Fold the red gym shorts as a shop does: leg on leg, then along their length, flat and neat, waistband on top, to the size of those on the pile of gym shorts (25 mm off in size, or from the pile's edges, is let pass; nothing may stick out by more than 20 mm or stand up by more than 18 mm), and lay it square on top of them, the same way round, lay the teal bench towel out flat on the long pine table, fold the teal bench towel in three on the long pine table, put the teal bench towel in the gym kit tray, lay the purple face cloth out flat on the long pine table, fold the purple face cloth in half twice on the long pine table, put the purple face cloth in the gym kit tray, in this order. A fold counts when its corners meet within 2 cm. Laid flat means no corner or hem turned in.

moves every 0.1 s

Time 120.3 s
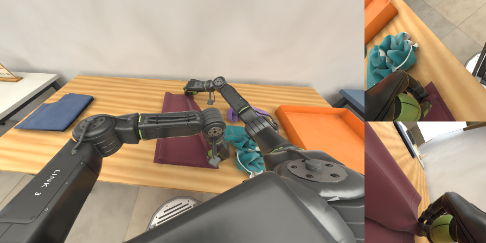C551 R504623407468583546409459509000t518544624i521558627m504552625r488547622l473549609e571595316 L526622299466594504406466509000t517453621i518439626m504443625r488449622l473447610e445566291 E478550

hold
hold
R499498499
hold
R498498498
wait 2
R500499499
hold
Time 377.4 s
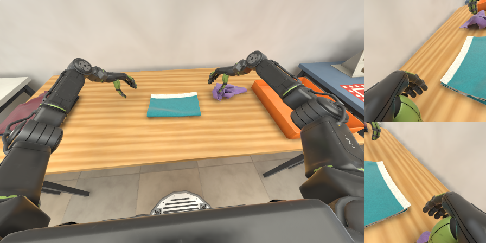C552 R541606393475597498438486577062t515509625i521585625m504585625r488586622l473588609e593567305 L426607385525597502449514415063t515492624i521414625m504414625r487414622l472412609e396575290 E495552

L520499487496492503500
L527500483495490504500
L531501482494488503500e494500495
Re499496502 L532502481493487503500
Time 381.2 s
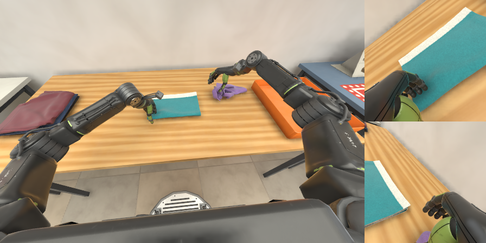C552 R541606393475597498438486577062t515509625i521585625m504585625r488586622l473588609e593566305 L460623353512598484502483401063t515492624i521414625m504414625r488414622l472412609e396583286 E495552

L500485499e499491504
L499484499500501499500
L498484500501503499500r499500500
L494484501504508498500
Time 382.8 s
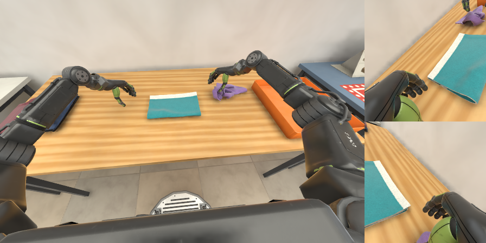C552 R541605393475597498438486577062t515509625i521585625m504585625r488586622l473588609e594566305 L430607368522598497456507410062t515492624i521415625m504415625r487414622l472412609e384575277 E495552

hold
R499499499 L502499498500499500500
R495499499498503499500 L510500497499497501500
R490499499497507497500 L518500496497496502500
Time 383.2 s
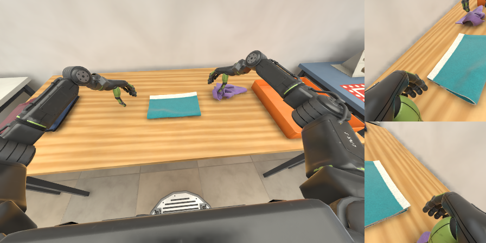C552 R540606393476597497439487578062t515509625i521585625m504585625r488586622l473588609e593565305 L431607367521598497458506410062t515492624i521415625m504415625r487414622l472412609e384576277 E495552

R486499498496509497500 L523500496496495503500
R485499498496510497500 L526501495496494503500e507495510
R484500498496511497500 L527502494496493503500e509497511
R483501498495512496500 L527502494496492503500e511499512
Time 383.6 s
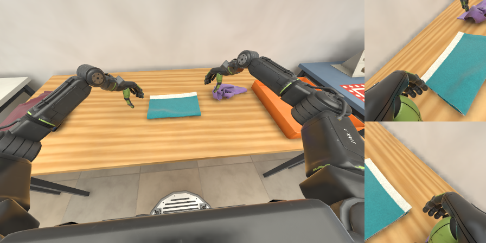C552 R534606393480598494451495587062t515509625i521585625m504585625r488586622l473588609e592563307 L442608365517598493466499406062t515492624i521415625m504415625r487414622l472412609e386574281 E495552

R482501499494512496500 L528503494495492504500
R482502499494513495500 L528503494495492504500
R482503499494514495500 L528504493495492504500
R482503498494514495500 L527506493495491504500
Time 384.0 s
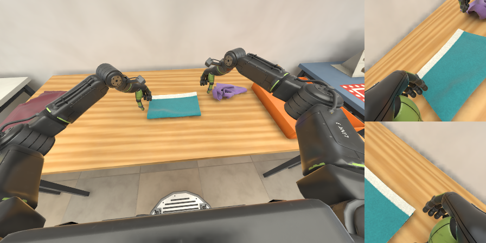C552 R527607392485598489468506595062t515509625i521585625m504585625r488586622l473588609e585560311 L453610362513598487478490403062t515492624i521415625m504415625r487414622l472412609e393575287 E495552

R482503498494515495500 L525506494494491504500
R482504499494515495500 L524507493494491504500
R482506499495512496500 L522507493495493503500
R481508499497508498500 L520509493497495502500
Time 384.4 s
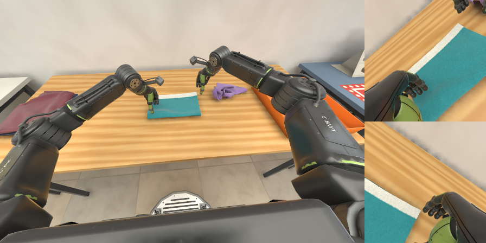C552 R519610392489598483489516598062t515509625i521585625m504585625r488586622l473588609e576558315 L464613360510598480491481402062t515492624i521415625m504415625r487414622l472412609e401575293 E495552

R482510499498504499500 L518510493
R484513499 L516512492499499501500
R488514498 L511511493
R492512498 L507509494
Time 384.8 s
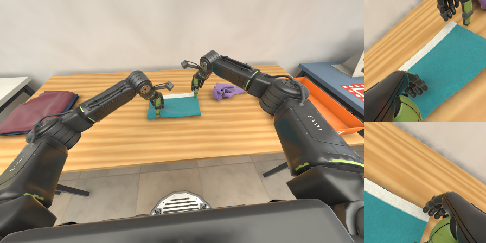C552 R512615392489598481493518598062t515509625i521585625m504585625r488586622l473588609e569560316 L470618357509597478494479402062t515492624i521415625m504415625r487414622l472412609e405578294 E495552

R496510499 L503507494
R498510499 L502507494
R500509498 L501507495
R500508498 L500506495
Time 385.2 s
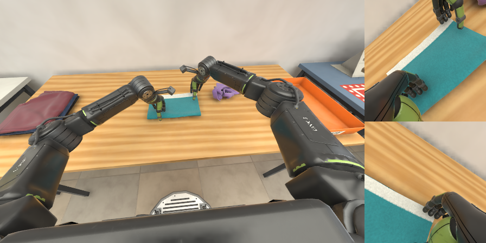C552 R511620392489598482493518598062t515509625i521585625m504585625r488586622l473588609e568563316 L471622355509597479494479402062t515492624i521415625m504415625r487414622l472412609e405580294 E495552

R500507498 L500504496
R499507497 L501504496
R500506497 L501504496
R500505498e498500500 L500504496i500499500
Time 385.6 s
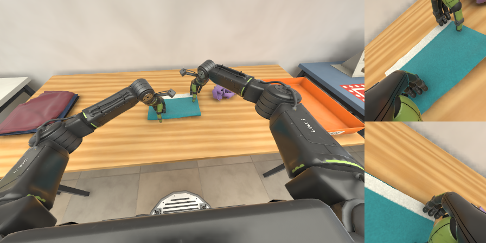C552 R511623391489598482493517598062t515509625i521585625m504585625r488586622l473588609e568564316 L472623354509597479494480402062t515492624i521415625m504414625r487414622l472412609e405581293 E495552

R501505498
R501504498i500501500 L500502498
R501503498
Rm500502501
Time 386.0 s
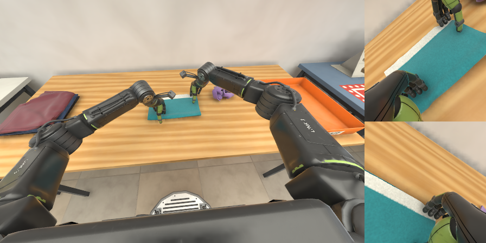C552 R511625391489598482493517598061t515509625i521585625m504585625r488586622l473588609e568565316 L472625354509597479494480402063t515492624i521415625m504414625r487414622l472412609e404582293 E495552

hold
hold
R500491499 L498492498
R499483499i500502500m499502500 L496485497m500501501r501500500
R497482499i500501500m499502500 L493484496
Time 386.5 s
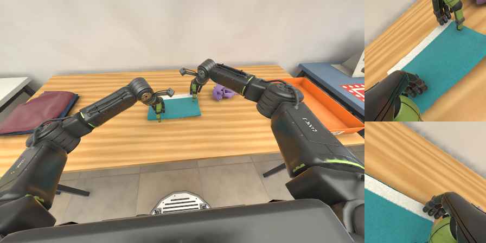C552 R511621391489598482493517598063t515509625i521586626m504586626r488586622l473588609e568563316 L470621353509597479494479402063t515492624i521414625m504415626r488414622l472412609e403580292 E495552

R495487498m500500499 L491487495
R489492498i500499500 L485492494r499500500e487495494
R483496499 L481496492m500500499r499500500e482495490
R479499499 L478499491
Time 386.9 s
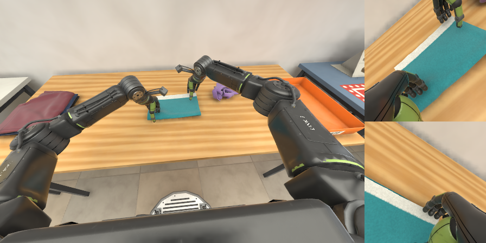C552 R505619391489598482493518598062t515509625i521586625m504586625r488586622l473588609e565561317 L464618350509597479494479402062t515492624i521414625m504415625r487414622l472412609e398578290 E495552

R480499499 L481499491
R485502499 L488502494
R492506499 L495506497
R496510499 L499510498
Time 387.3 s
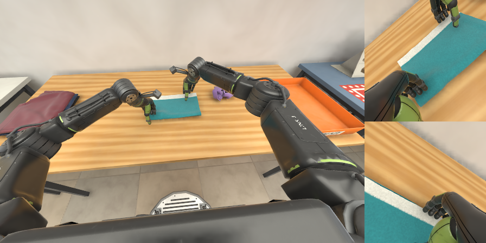C552 R500621391489598482493518598062t515509625i521585625m504586625r488586622l473588609e560562318 L459621348509597479494479402063t515492624i521414625m504415625r487414622l472412609e394578286 E495552

R497512499 L499512498
R497511499 L499511498
R499508498 L500508499
R500504498 L500504499
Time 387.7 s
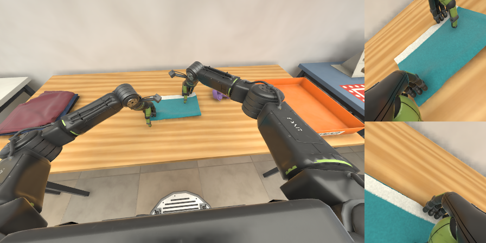C552 R499625390489598482493517598062t515509625i521585625m504586625r488586622l473588609e558565317 L459625348509597479494479402063t515492624i521414625m504415625r487414622l472412609e394580285 E495552

R501501499m500500501
Rm500499501
L500500499500500500500m500500501
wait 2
R501495499 L500496499m500499500
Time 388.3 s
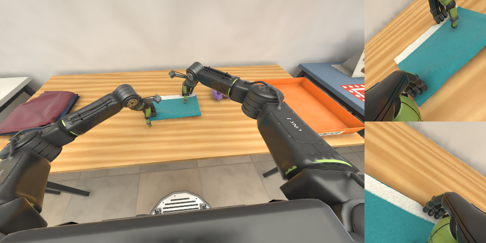C552 R498625391489598482493517598062t515509625i521585625m504586626r488586622l473588609e557565317 L459625348509597479493480402063t515492624i521414625m504415625r487414622l472412609e393581285 E495552

R501491499r499501499 L500491499
R501488498 L501487499
R500486498 L501486499
R500485499e499491501 L501486499
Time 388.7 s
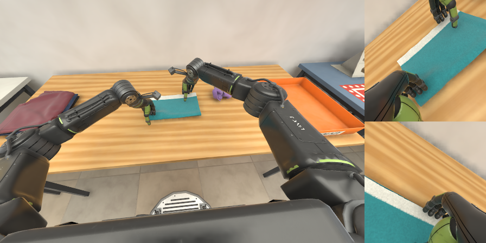C552 R499620390489598482493517598062t515509625i521585625m504585626r487587621l473588609e558563317 L459620348509597479494479402063t515492624i521414625m504414625r487414622l472412609e393579285 E495552

R501486499r501500501e500490501 L500486499m500501500
R503487499502496501500 L499487500502503499500
R505489498503492502500 L498489502504506497500
R509488498504490503500 L494490506505508496500
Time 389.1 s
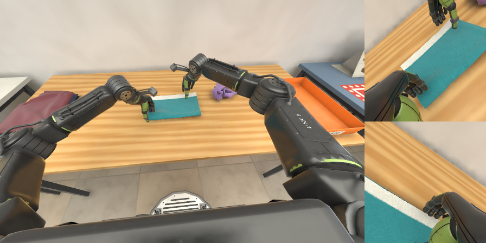C552 R500615390488598484485514598062t515509625i521585625m504585626r488587622l473588609e562560318 L458615349511598482487483402063t515492624i521414625m504415625r487414622l472412609e392577285 E495552

R514488498505489504500 L490491509505508496500
R521489498505488504500 L486491513506508497500
R526490498505488504500 L483490517506509497500
R530491498504489504500 L479492521505508496500
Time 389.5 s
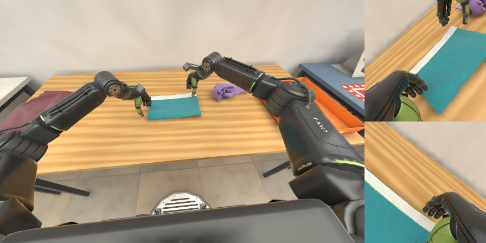C552 R509611390485598489468506594062t515509625i521585625m504585626r488587622l473588609e574561315 L451612356514598488474492404063t515492624i521414625m504415625r487414622l472412609e388576282 E495552

R532492498504489504500 L477493524505508496500
R534493498504489504500 L476494525505508496500
R535494498504490503500 L475494525505507496500
R536495498504491503500 L475496525505507497500
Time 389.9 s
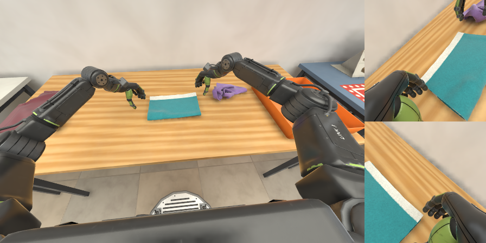C552 R523609390482598492453498588062t515509625i521585625m504585626r488587622l473588609e586563310 L441610368519598493464500407063t515492624i521414625m504415625r487414622l472412609e387575282 E495552

R534496498503491503500e518502490 L476497524505506497500
R532497498503492502500 L478498523504505498500
R527496499503494502500 L481498519503505498500
R517498499 L488499511502503499500
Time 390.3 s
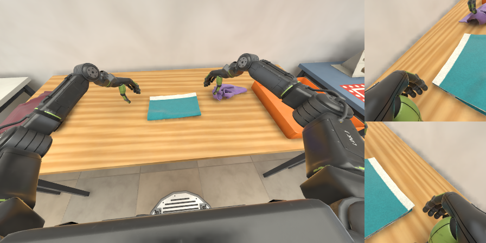C552 R536608390479598495445493583062t515509625i521585625m504585626r488587622l473588609e593564305 L432609377522598496457506410063t515492624i521414625m504415625r487414622l472412609e390575285 E495552

hold
R500499498500499500500
hold
hold
